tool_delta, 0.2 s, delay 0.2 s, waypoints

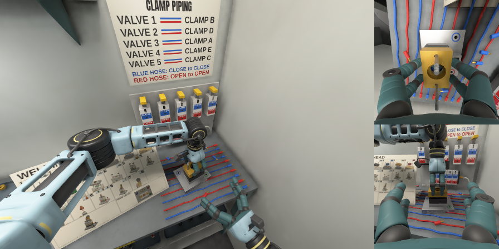R 112 459 204, -51 -7 86, 86 0 51, 112, tips 19 -66 131, 19 66 131, -19 66 131, -19 -66 131. L 31 518 347, 1 100 0, -51 0 86, 47, tips 19 31 131, 19 -32 131, -19 -32 131, -19 31 130. Base. Camera 1470, 0 62 78, 100 0 0

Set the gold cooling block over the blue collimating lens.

R500500500501500499500t500500500i500500500m500500500r500500500 L499500506500500499485t500475493i500544479m500543480r500459482 B500500500
